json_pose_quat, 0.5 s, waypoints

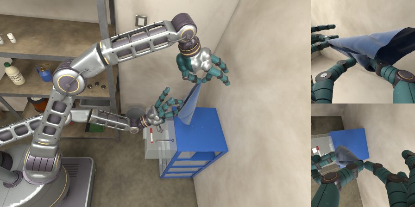R 340 -973 1427, 12 -51 -85, -18 -86 49, 0, tips 0 -13 233, 37 125 232, 0 14 236, -37 125 232. L 355 -930 1173, 19 -83 52, 12 -51 -85, 40, tips 0 35 232, 37 -164 207, 0 -33 235, -37 -165 206. Camera -264 -627 2049, 57 -13 -81, -5 -99 13
{"right": {"position": [0.340, -0.973, 1.427], "rotation": [0.260, 0.960, -0.071, 0.081], "gripper": 0.000, "thumb": [0.000, -0.013, 0.233], "index": [0.037, 0.125, 0.232], "middle": [0.000, 0.014, 0.236], "ring": [-0.037, 0.125, 0.232]}, "left": {"position": [0.355, -0.930, 1.173], "rotation": [0.099, -0.053, 0.485, -0.867], "gripper": 0.040, "thumb": [0.000, 0.035, 0.232], "index": [0.037, -0.164, 0.207], "middle": [0.000, -0.033, 0.235], "ring": [-0.037, -0.165, 0.206]}}

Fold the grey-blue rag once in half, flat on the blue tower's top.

{"right": {"position": [0.340, -0.973, 1.428], "thumb": [0.000, 0.003, 0.225], "index": [0.037, 0.124, 0.232], "middle": [0.000, -0.010, 0.225]}, "left": {"position": [0.345, -0.914, 1.184], "rotation": [0.099, -0.052, 0.485, -0.868], "index": [0.037, -0.165, 0.206], "ring": [-0.037, -0.165, 0.207]}}
